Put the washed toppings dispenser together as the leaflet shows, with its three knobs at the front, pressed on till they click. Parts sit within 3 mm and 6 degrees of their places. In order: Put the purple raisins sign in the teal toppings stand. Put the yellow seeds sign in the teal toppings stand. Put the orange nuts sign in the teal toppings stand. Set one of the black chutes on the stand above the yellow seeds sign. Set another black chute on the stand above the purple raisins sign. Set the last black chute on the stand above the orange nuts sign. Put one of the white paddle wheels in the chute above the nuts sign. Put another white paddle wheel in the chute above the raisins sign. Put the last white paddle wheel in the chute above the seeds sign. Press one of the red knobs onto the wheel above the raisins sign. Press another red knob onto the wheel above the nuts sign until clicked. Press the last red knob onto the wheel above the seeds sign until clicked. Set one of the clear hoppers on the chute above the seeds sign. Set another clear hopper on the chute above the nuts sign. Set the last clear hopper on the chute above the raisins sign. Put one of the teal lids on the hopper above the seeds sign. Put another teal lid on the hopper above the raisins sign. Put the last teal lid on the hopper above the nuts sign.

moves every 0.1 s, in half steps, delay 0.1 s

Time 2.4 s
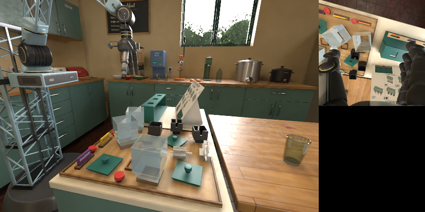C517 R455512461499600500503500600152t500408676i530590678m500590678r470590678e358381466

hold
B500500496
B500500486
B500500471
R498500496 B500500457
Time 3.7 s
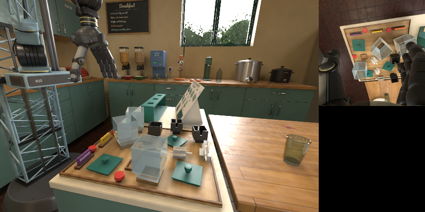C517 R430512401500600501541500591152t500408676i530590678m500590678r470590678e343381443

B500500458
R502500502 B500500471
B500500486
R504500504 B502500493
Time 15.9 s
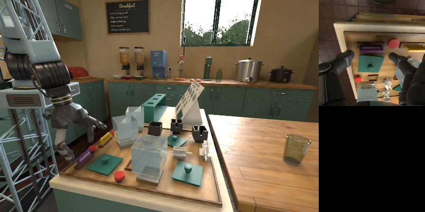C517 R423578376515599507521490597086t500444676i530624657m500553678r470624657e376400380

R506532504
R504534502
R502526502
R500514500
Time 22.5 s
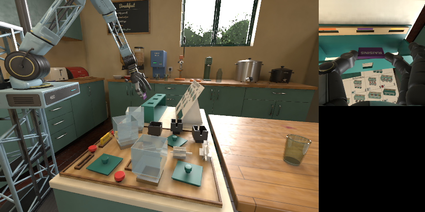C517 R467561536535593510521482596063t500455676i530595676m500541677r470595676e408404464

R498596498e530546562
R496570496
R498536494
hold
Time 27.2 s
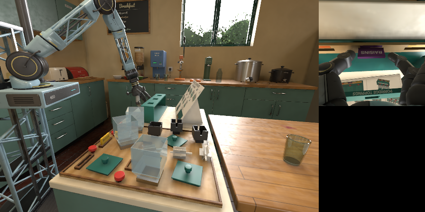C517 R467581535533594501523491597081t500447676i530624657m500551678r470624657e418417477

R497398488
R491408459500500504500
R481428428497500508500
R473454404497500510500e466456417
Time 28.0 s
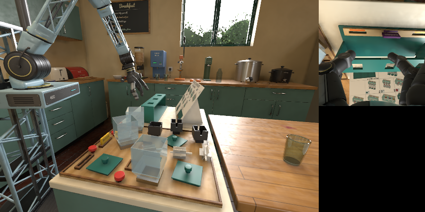C517 R461557512527596500522494597081t500447676i530625657m500551678r470625657e403399453

R468486387495500512500
R468486387495500512500
R468486387495500512500
R468486385497500510500e443474458
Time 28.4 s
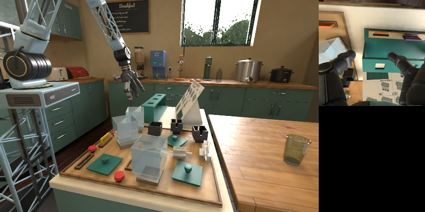C517 R454554490521598497522498598081t500447676i530625657m500551678r470625657e395393440

R468486387497500510500e436472475
R468486387499500510500e433474487
R468484387499502510500e437478490
R470484386501502510500e441480490
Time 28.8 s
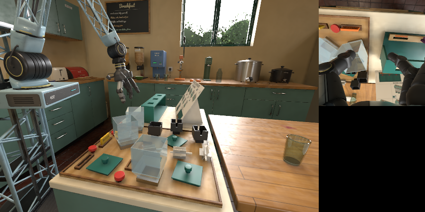C517 R447551468515599496521500598080t500447676i530625657m500551678r470625657e382388434

R470484388501500510500e448484494
R470486388501498510500e454488495
R468490387501500510500e465490487
R468500389501500510500e482496477
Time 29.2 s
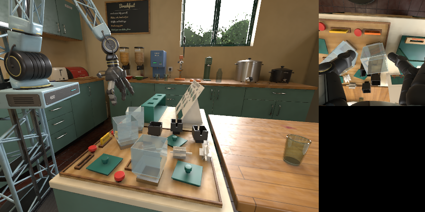C517 R441548445509600498521500598080t500447676i530625657m500551678r470625657e371384432

R469514394499500510500e500502466
R475534404499498508500e525510460
R478554418500500506500
R482570439500500506500
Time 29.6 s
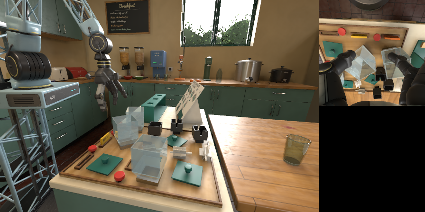C517 R435551424503600500521499598080t500447676i530625657m500551678r470625657e370384425

R487582457
R492586473
R495586486
R498576496498498500500
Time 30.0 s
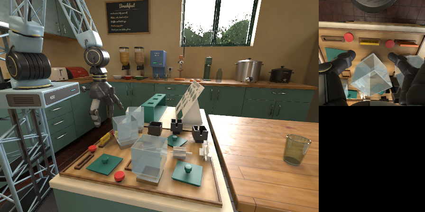C517 R432566414500600501521499598080t500447676i530625657m500551678r470625657e385391416

R500562500
R500536502
hold
hold
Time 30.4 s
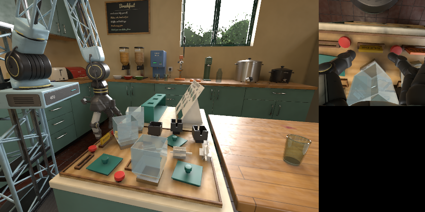C517 R432579413500600500521500598080t500447676i530625657m500551678r470625657e400398414

R500500502500500500500
hold
R500508498
R498518496
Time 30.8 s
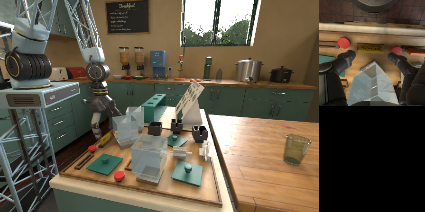C517 R432579414500600500521500598080t500447676i530625657m500551678r470625657e400398414

R498528496
R498530498
R498524500
hold
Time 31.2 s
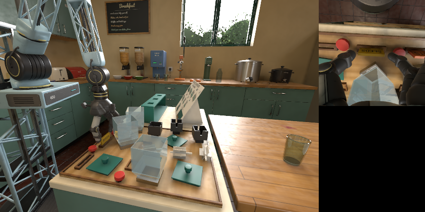C517 R432584413500600500521500598080t500447676i530625657m500551678r470625657e405402414

hold
hold
hold
Rt500502500m500498500
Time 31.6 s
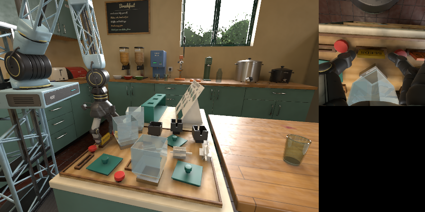C517 R431585413500600500521500598080t500447676i530625657m500551678r470625657e407403414

Rt500505500m500495500
Rt500509500m500491500
Rt500511500m500489500
Rt500501500m500498500
Rt500504499i500497502m500494499r500497503
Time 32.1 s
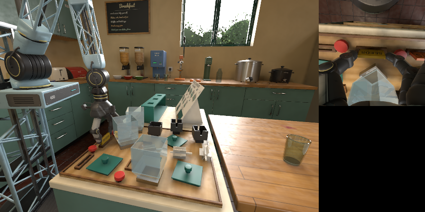C517 R431585413500600500521500598067t500454676i530625657m500544678r470625657e407403414

Rt500508499i500493506m500487498r500493506
Rt500512498i500492506m500482497r500493506
Ri500492506r500492506
Rt500514498i500492506m500481497r500492506
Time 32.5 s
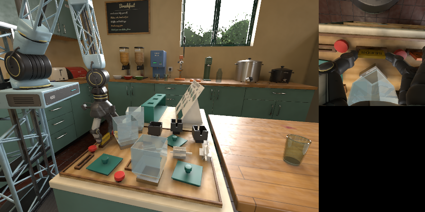C517 R431585413500600500521500598065t500454676i530617662m500542678r470618662e407403414

R500496500i500492505r500492506
R500480500t500513498i500492505r500492505
R500460500500502500500i500492505m500481496r500492505
R500450500i500493504r500492505
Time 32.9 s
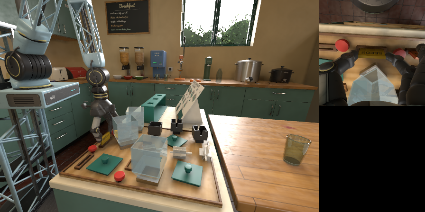C517 R431583413500600500521500598064t500455676i530608669m500543678r470608669e405402414

R500454500i500493504r500492505
R502472500i500493504r500492504
hold
R500500500i500494503
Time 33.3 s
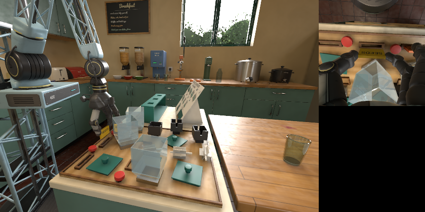C517 R431575413500600500522500598064t500455676i530600674m500543678r470599675e396396414

Rr500497501
hold
R502484502t500520496i500501500m500470492r500501500
R502454502t500528493m500459487r500501499
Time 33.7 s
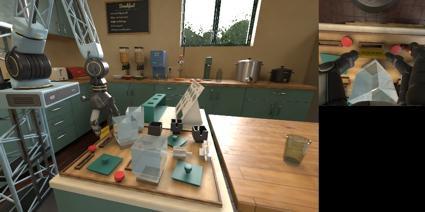C517 R431575413500600500521500598064t500455676i530595676m500543678r470595676e395396414

R503422510t500529493i500501500m500458486
R506402525i500499501m500457486r500499500
R515404547500500498500i500498501r500499501
R519416572502500498500
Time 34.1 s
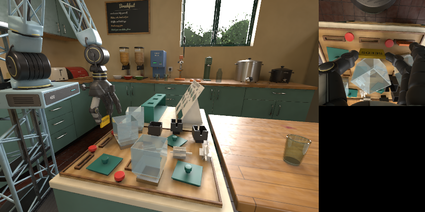C517 R433559416500600500521500598063t500456675i530596676m500542678r470596675e381389417

R524440592502500496500
R529464602
R532482611502500496500
R534494613502500496500
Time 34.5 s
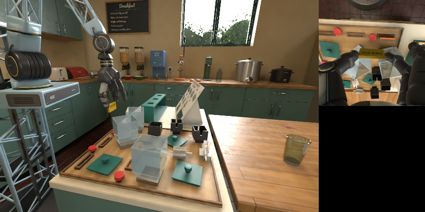C517 R437548434503600500522500598063t500456675i530595676m500542678r470595676e370384427

R532500615504502496500
R532502615504500494500
R532502613502500494500
R532502613502500494500
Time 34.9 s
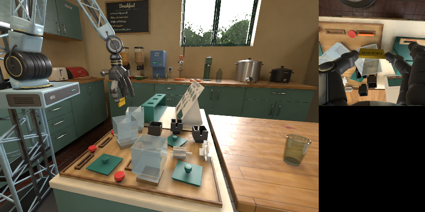C517 R444548457506600501522498598063t500456675i530595676m500542678r470595676e375385433

R532502613
R532502613504500494500
R530502612502500494500
R530502612502500494500
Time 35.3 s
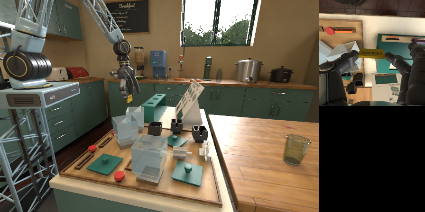C517 R450548479509600501522497597063t500456675i530595676m500542678r470595676e382388440

R532502613502500494500
R532500611502500494500
R530500612502500494500
R532500611502500494500
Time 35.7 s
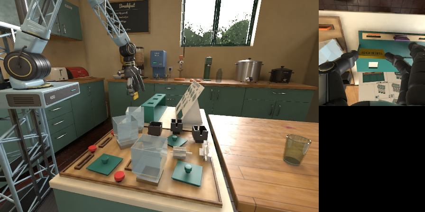C517 R457549502512599502523496597063t500456675i530595676m500542678r470595676e390392450

R530502610502500494500
R530502610502500494500
R530502612502502494500
R532500611502502494500
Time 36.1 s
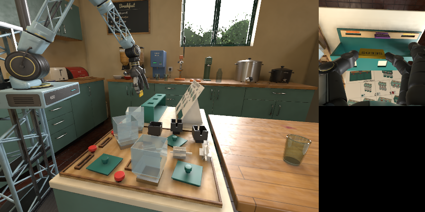C517 R463549525516599503523494597063t500456675i530595676m500542678r470595676e397397462

R532500611502500494500
R530500610502500494500
R530504610502500494500
R530508610502500494500
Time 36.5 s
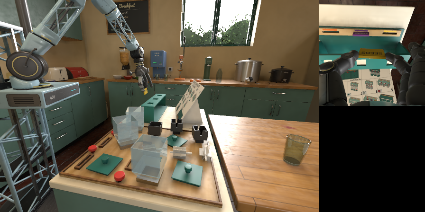C517 R470549547519598503524493597063t500456675i530595676m500542678r470595676e402404475

R529526600502500494500
R524556584502500494500
R516586555
R508606527
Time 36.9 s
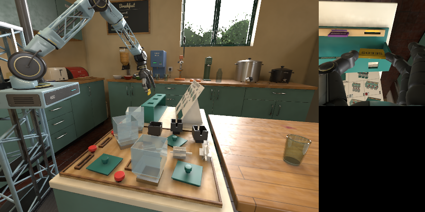C517 R475557566521598503524491597063t500456675i530595676m500542678r470595676e408415488

R502604506
R500590498
R498560496
R498528496
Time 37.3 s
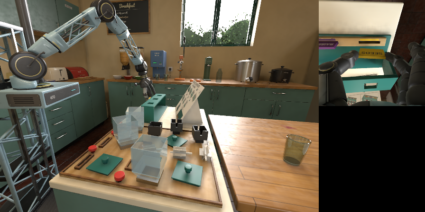C517 R476576568522598504524491597063t500456675i530595676m500542678r470595676e414426498

hold
hold
R500500498
hold
hold
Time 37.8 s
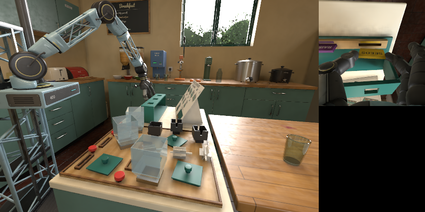C517 R476578568522597504523490597063t500456675i530595676m500542678r470595676e414427499

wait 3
R498508498498500502500
R496514498498500504500
R494516500
R492510501
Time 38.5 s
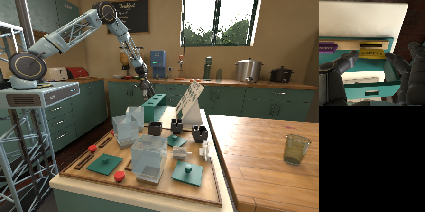C517 R475580568521598503524492597063t500456675i530595676m500542678r470595676e415429500

R486506501500498500500
R484504499
R486504495
R490502493
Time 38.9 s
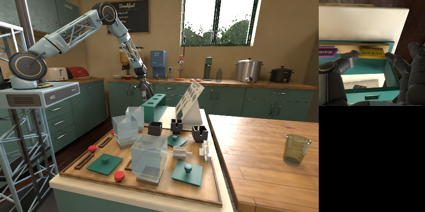C517 R473581568521598503523492597063t500456675i530595676m500542678r470595676e415429501

R496506496498500502500
R502508496496500502500
R506510498492502503500
R510510501490504503500
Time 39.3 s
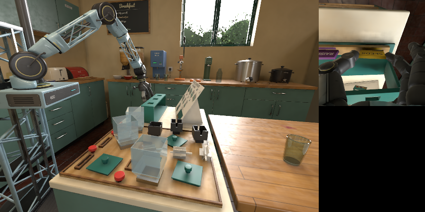C517 R472582568520598503522492597063t500457675i530595676m500543678r470595676e414429501

R512512501488502503500
R514510501490502503500
R512508501492500501500
R510506501
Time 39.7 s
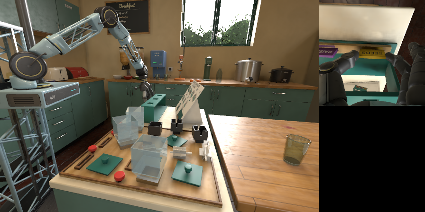C517 R474584568518598496524500597063t500456676i530595676m500543678r470595676e416433504

hold
hold
Rt500521495m500467491
Rt500507499m500488498
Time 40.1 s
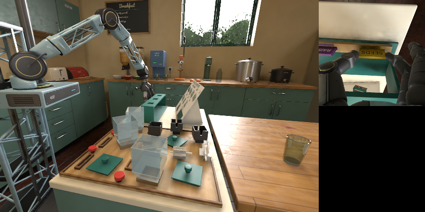C517 R475584568518598494523502597063t500456676i530595676m500542678r470595676e417435505

Rt500499500m500500501
Rm500501500
hold
Rt500499500m500500499
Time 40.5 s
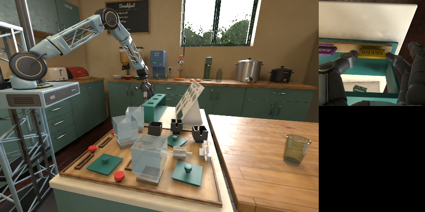C517 R476584568518598494524501597067t500454676i530595676m500544678r470595676e417435505

Rt500498500m500502500
Rt500493500i500510495m500506500r500510495
Rt500491500i500517491m500507500r500517491
Rt500494500i500519489m500504500r500519489
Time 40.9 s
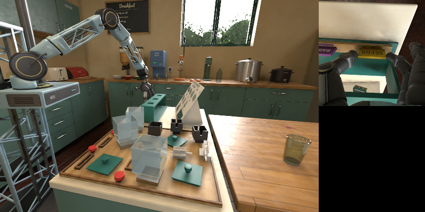C517 R476585568518598494524502597074t500451676i530600674m500548678r470600674e417435505

Rt500497500i500515489r500515490
Ri500511491r500510492
Rt500501500i500510492r500508493
Rr500507494
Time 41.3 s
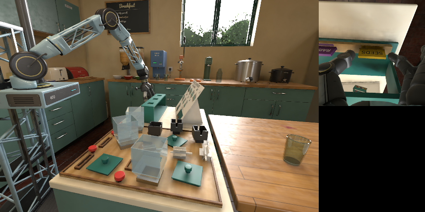C517 R476585568518598494524502597081t500446676i530619662m500551678r470618662e417435505

Ri500504497
hold
hold
R500470498t500498500m500502500
R500438498
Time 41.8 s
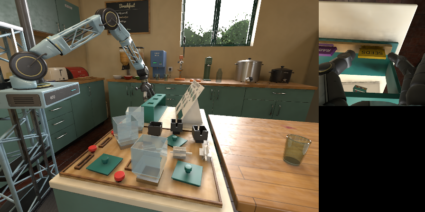C517 R476585568518598494524502597081t500447676i530625657m500551678r470625657e417435505

R498402496m500502500
R495396486
R487410455
R478438420498500502500
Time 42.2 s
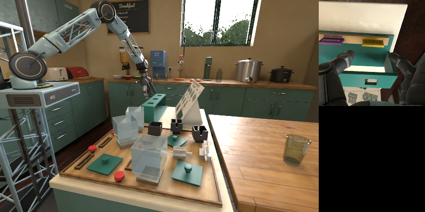C517 R475569567519598494523501597084t500445676i530625657m500553678r470624657e412425499

R469468396498500504500
R466488389
R464498385496500504500
R464496385496500504500
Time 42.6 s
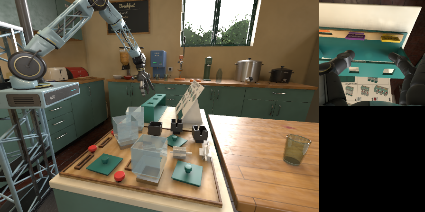C517 R470560549518598494523502597084t500445676i530625657m500553678r470625657e407412486

R464496385496500504500
R466498385
R466498385496500504500
R466496385
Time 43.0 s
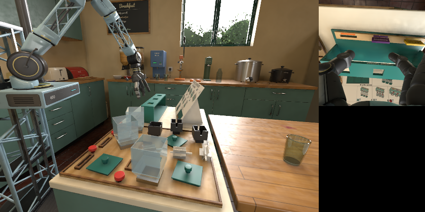C517 R463560526517598492523504597084t500445676i530625657m500553678r470624657e401403475

R466496385496500504500
R464496385
R464498385498500504500
R466496385498500504500
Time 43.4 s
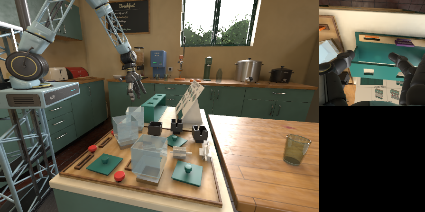C517 R456559502515598491522506597084t500445676i530625657m500553678r470624657e395397465

R466496385496500504500
R466496387
R464498387496500502500
R464500385496500504500
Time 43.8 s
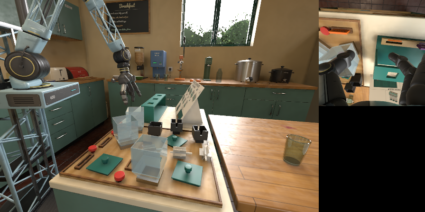C517 R449558480514599489522507597084t500445676i530625657m500553678r470624657e388391454

R468512391
R471530400
R476556420498500502500
R482574445
